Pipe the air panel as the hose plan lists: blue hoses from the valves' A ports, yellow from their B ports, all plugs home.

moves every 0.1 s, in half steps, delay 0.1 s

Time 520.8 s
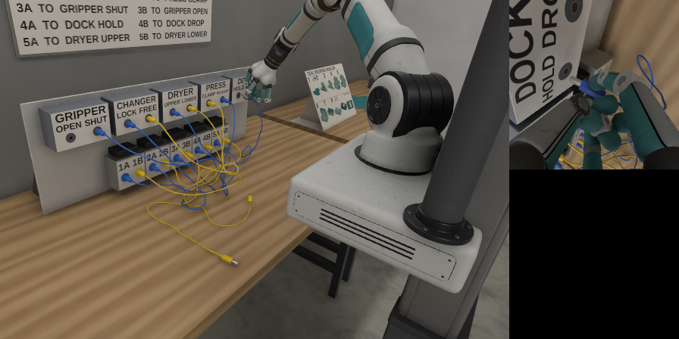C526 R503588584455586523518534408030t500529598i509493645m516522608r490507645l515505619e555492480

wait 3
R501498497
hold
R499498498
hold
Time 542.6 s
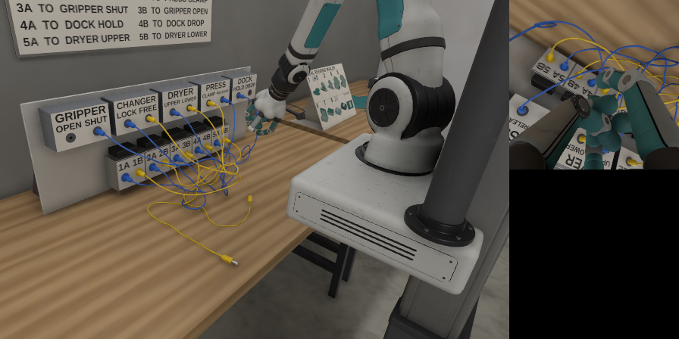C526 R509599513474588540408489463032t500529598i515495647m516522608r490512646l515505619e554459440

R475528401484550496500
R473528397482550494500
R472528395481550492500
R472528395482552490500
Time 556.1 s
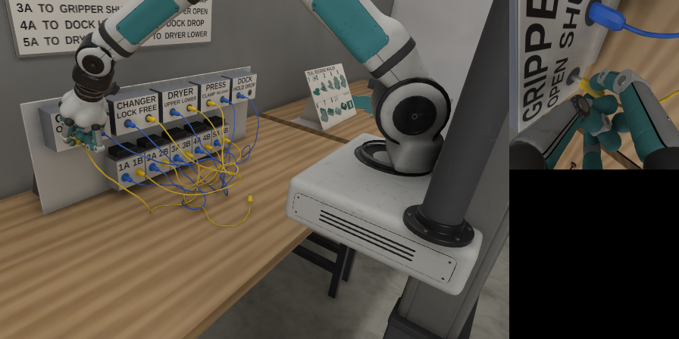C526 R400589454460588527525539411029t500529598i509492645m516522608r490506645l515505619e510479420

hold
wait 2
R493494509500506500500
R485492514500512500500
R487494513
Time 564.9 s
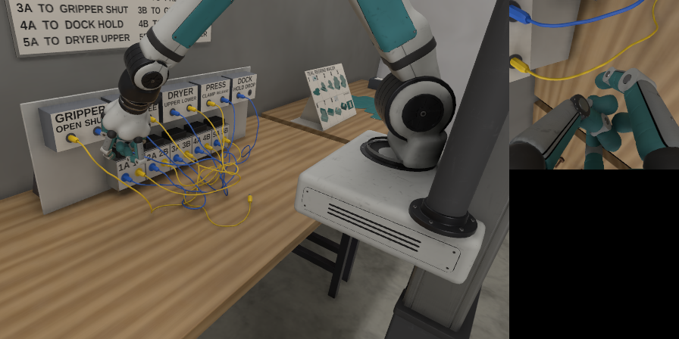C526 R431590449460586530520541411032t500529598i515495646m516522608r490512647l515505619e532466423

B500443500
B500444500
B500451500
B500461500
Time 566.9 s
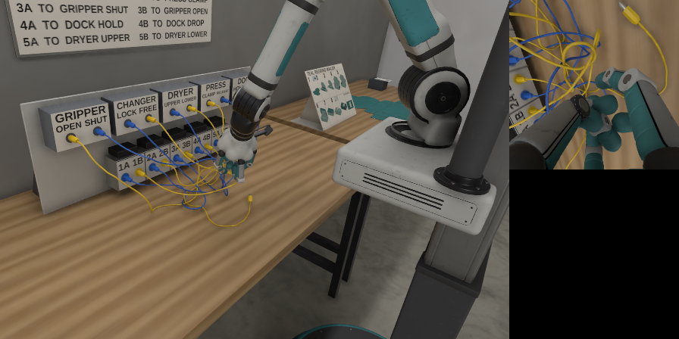C526 R498615478486588545464538414032t500529598i515495646m516522608r490512647l515505619e549467447

R576560506505536501500
R559566504504532500500
R536560502504520500500
R514546501502508499500
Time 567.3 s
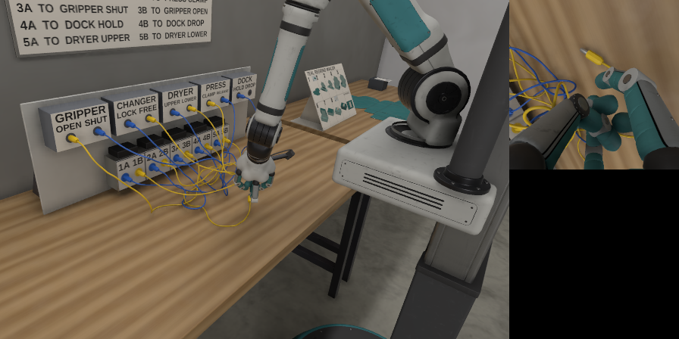C526 R511629479496586550446541426032t500528599i515495646m516522608r490513647l515505618e539476446

R505524501
hold
R504498500
hold
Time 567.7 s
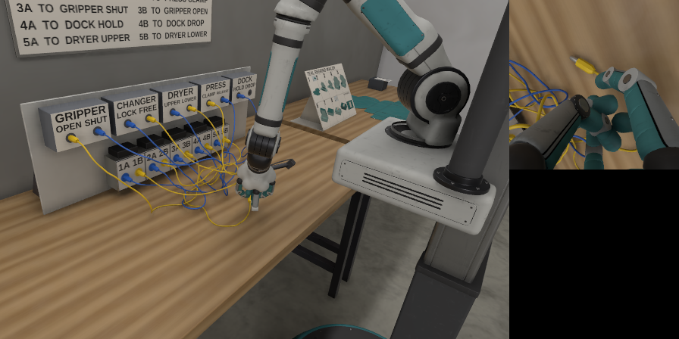C526 R511632479497586550446541427032t500529598i515495646m516522608r490512647l515505619e536479447

hold
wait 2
R500498500
hold
hold
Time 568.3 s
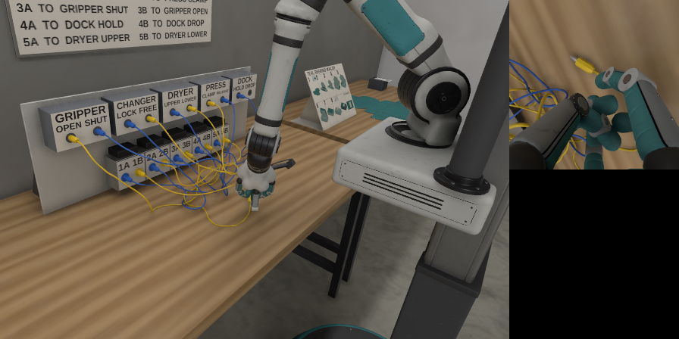C526 R511632479497587550446541426032t500528598i515495646m516522608r490512647l515505618e536479447

hold
R503506512501502502500
R501514525
R500518535500502500500
R499520538500502500500
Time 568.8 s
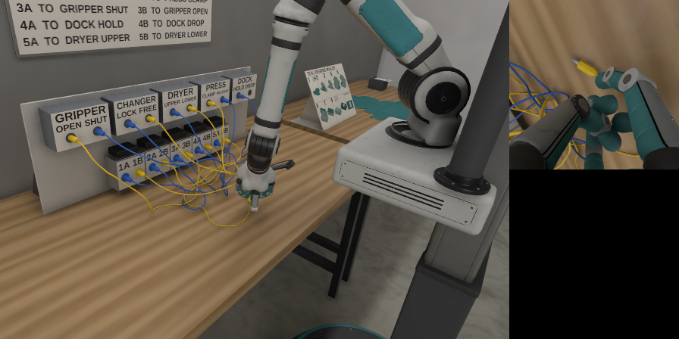C526 R511635483497586550445541427032t500529598i515495646m516522608r490512647l515505619e534482450

R501520529
R501520521
R501518513499502503500
R503518510
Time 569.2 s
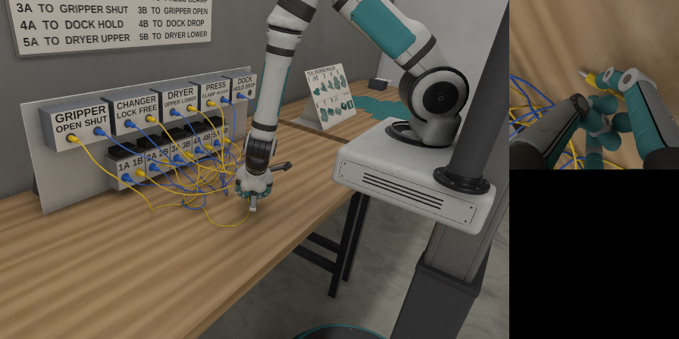C526 R510639489498586550444541428032t500528599i515495646m516522608r490512647l515505618e531486454

R503518505500500500500
R502514503
R501508502
Ri501500501r500502501
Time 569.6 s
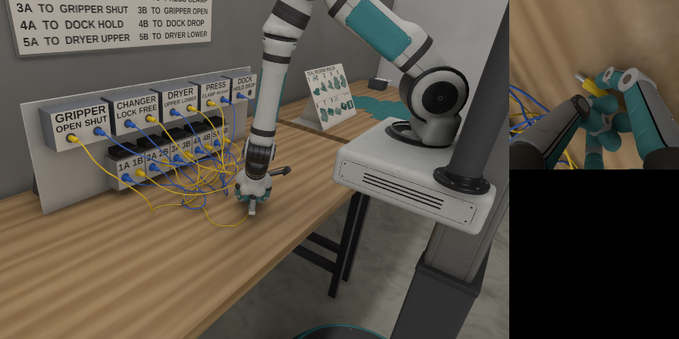C526 R510643490498586550444541428031t500529598i514494646m516522608r490511646l515505619e529488455

Ri503501502r500504501
Ri504502502r500505502
Ri506503503r500507503
Ri488507496r510490495
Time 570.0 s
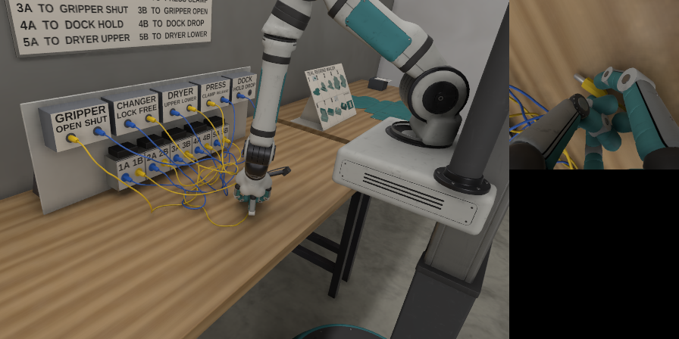C526 R510643490498586550444541428031t500528599i514495646m516522608r490512646l515505618e529488455

Ri485507493r511488492
Ri487507493r511489492
Ri490508493r511491493
Rr511492493
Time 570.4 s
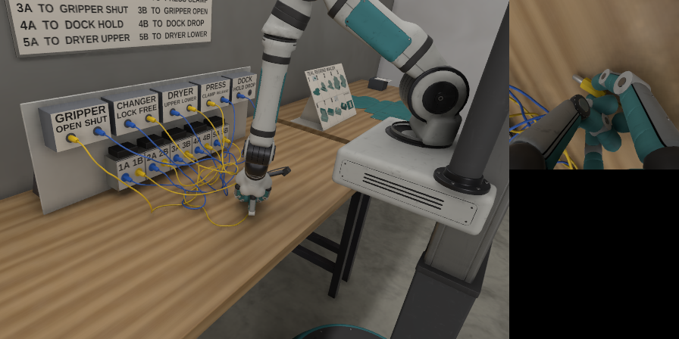C526 R510643489498586550444541428030t500529598i511494646m516522608r491509646l515505619e529489455

hold
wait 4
Ri487507492r510489492
Ri482508487r513485487
hold
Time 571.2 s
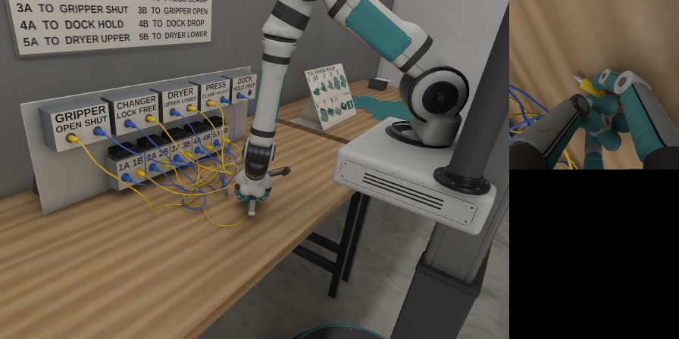C526 R510643490498586550444541428030t500529598i510494646m516522608r491508646l515505619e529489455

hold
Ri484510488
Rr515488488
hold
hold
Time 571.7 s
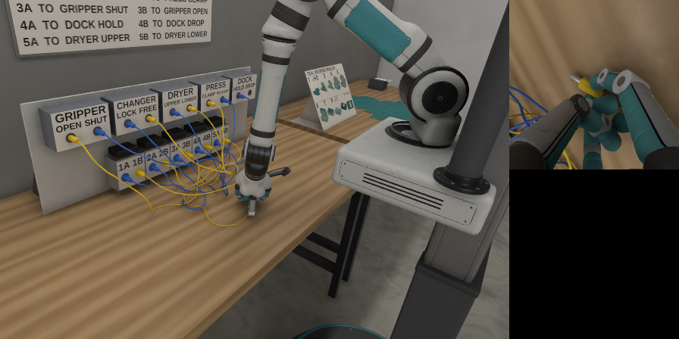C526 R510643490498586550444541428029t500529598i509493645m516522608r490507645l515505619e529489455

hold
R503496501
R503494501
R503494501
R503488501
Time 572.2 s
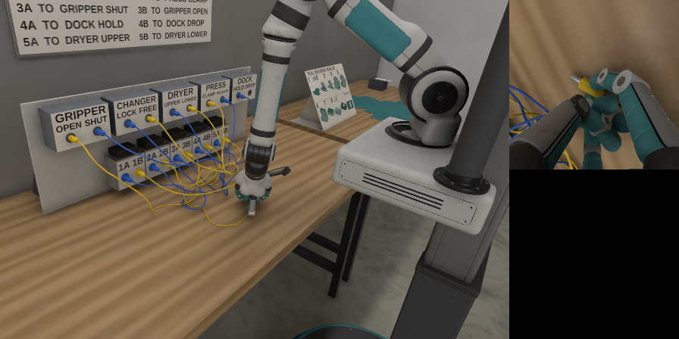C526 R510643490498586550444541428029t500529598i509493645m516522608r490507645l515505619e530488455

R503468501
R503444501
R506428510496496505500
R507426519493494509500
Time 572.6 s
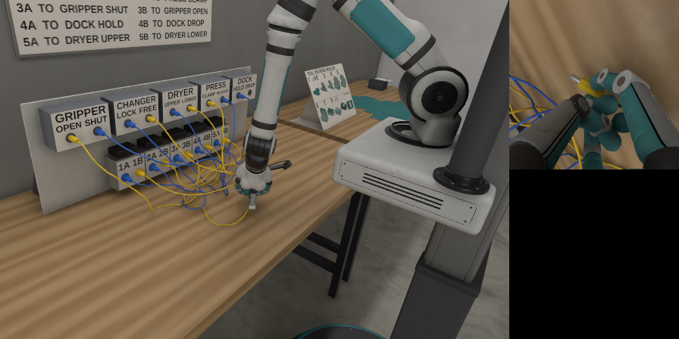C526 R510634490497587550444540427029t500529598i509493645m516522608r490507645l515505619e538479455

R507452515
R503484505
R500498500500500500500
hold
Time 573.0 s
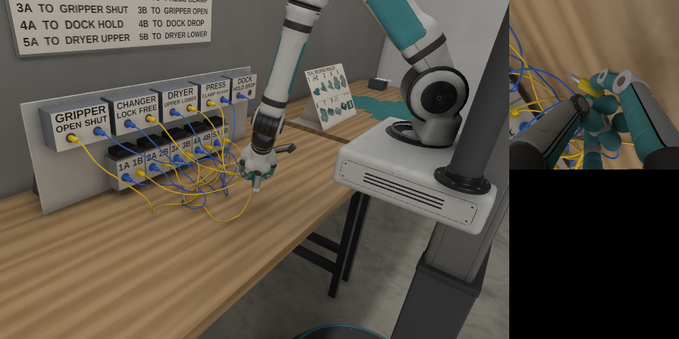C526 R511626492493588547444536425029t500529598i509493645m516522608r490507645l515505619e543473456

hold
hold
hold
R508478521498498504500
R511460542493498509500
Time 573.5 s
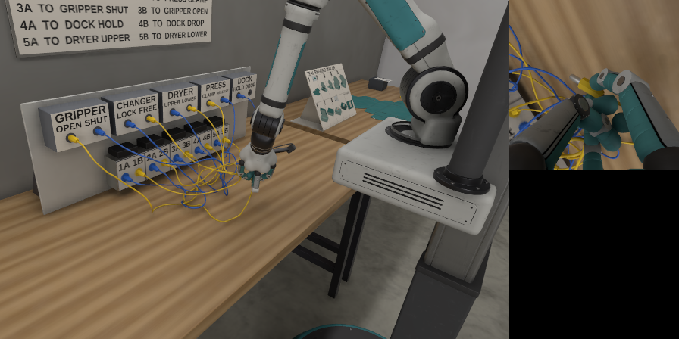C526 R511626493493588547444536425029t500529598i509493645m516522608r490507645l515505619e545472458

R516458558492498510500
R519466566492500507500
R518470569492498507500
R516472570493496509500
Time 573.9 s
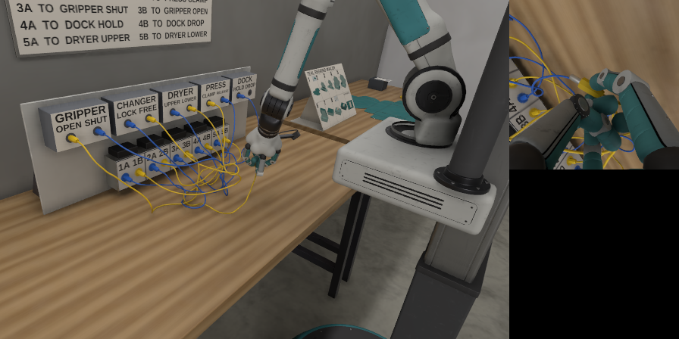C526 R514617506487590542443528422029t500529598i509493645m516522608r490507645l515505619e557465465

R519472570495496508500
R519470570495494508500
R519470570497492507500
R519470570500490507500
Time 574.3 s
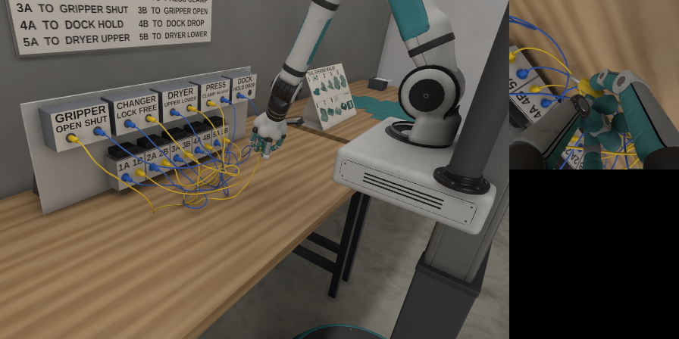C526 R517611523479591537446521418029t500529598i509493645m516522608r490507645l515505619e566463472

R519472570500488507500
R518472569499486505500
R515476556499488503500
R511480542502490503500
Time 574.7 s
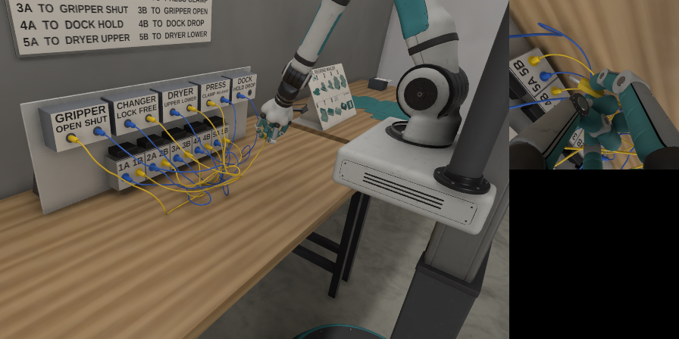C526 R520606536472590534453518414029t500528598i509493645m516522608r490507645l515505618e573462476

R510484536502490503500
R510482540502490503500
R513478553502486503500
R516472565502482503500
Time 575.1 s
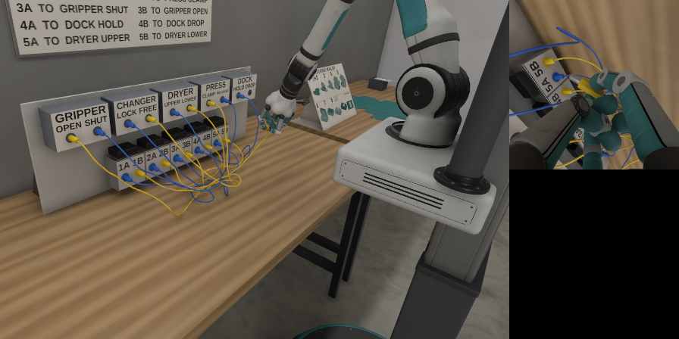C526 R522602545468589532459518410030t500529598i509493645m516522608r490507645l515505619e576462479

R521472569504480502500
R520472568505478501500
R517474562505480501500
R514480550504486500500
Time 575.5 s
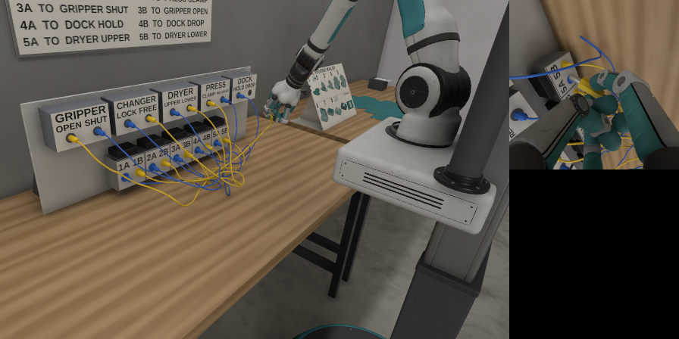C526 R525596560462588529474520406029t500528599i510493645m516522608r490507645l515505618e580463485

R507488526503492501500
hold
R502498499
hold
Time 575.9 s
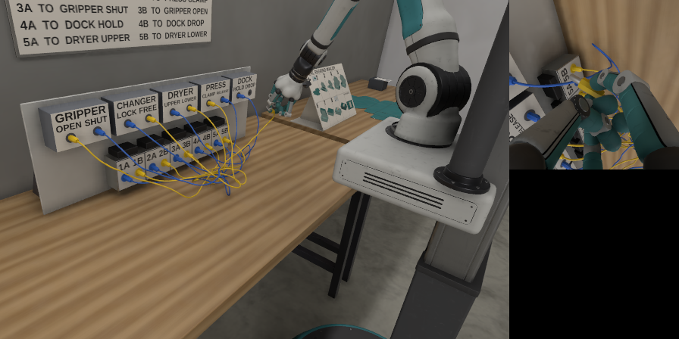C526 R526594566460587528479521405030t500529598i510493645m516522608r490507645l515505619e581464486

hold
hold
hold
hold
